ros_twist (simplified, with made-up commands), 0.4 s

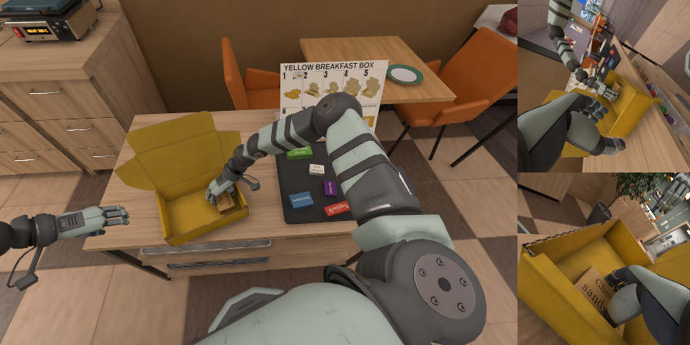R 490 -65 763, 0 0 -100, 1 100 0, 51, tips 13 7 105, 17 70 105, 3 70 105, -11 71 102. L 450 220 913, 26 -16 -95, 0 99 -17, 48, tips 13 -9 105, 18 -69 105, 3 -70 105, -10 -70 102. Base. Head -25 55. Camera 120 -30 1429, 52 -24 -82, -42 -91 0

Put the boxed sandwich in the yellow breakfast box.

right_twist: {linear: {x: 0.001, y: -0.001, z: -0.001}, angular: {x: 0.00, y: 0.00, z: 0.00}}
right_gripper: {position: 0.058}
right_thumb: {thumb_x: 0.000, thumb_y: -0.074, thumb_z: 0.008}
right_index: {index_x: 0.002, index_y: 0.045, index_z: 0.005}
right_middle: {middle_x: -0.001, middle_y: 0.031, middle_z: 0.005}
right_ring: {ring_x: 0.000, ring_y: 0.019, ring_z: 0.002}
left_twist: {linear: {x: 0.000, y: 0.000, z: 0.000}, angular: {x: 0.00, y: 0.00, z: 0.00}}
left_gripper: {position: 0.048}
left_thumb: {thumb_x: 0.000, thumb_y: 0.000, thumb_z: 0.000}
left_index: {index_x: 0.000, index_y: 0.000, index_z: 0.000}
left_middle: {middle_x: 0.000, middle_y: 0.000, middle_z: 0.000}
left_ring: {ring_x: 0.000, ring_y: 0.000, ring_z: 0.000}
cmd_vel: {linear: {x: 0.000, y: 0.000}, angular: {z: 0.000}}
head: {pan: 0.00, tilt: 0.00}
